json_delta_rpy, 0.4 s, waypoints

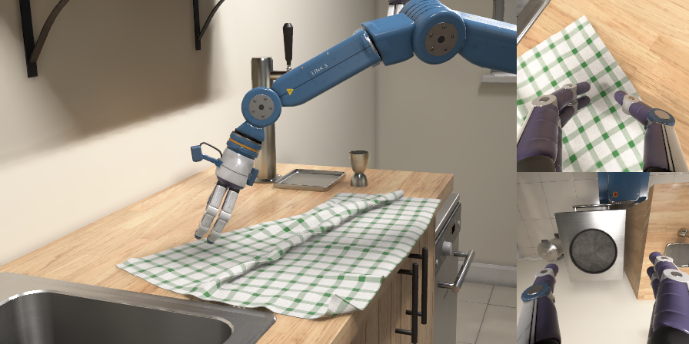R 533 -234 1226, 0 0 -100, 0 100 0, 126, tips 0 -75 146, 12 74 147, -12 74 147. L 664 651 951, 36 30 -88, 53 -85 -7, 34, tips 0 25 145, 12 -26 147, -12 -26 147. Camera 76 1709 1340, 40 -88 -23, -91 -41 -4

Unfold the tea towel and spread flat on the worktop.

{"right": {"position": {"x": -0.1, "y": 0.1, "z": 0.0}, "rotation": {"roll": 0.0, "pitch": -0.1, "yaw": 0.0}}, "left": {"position": {"x": -27.9, "y": -14.8, "z": -29.2}, "rotation": {"roll": -3.4, "pitch": 8.0, "yaw": -1.6}, "grip": 0.28, "thumb": {"thumb_x": 0.0, "thumb_y": 1.2, "thumb_z": 0.3}, "index": {"index_x": 0.0, "index_y": -0.2, "index_z": 0.4}, "middle": {"middle_x": 0.0, "middle_y": 0.6, "middle_z": -0.4}}}
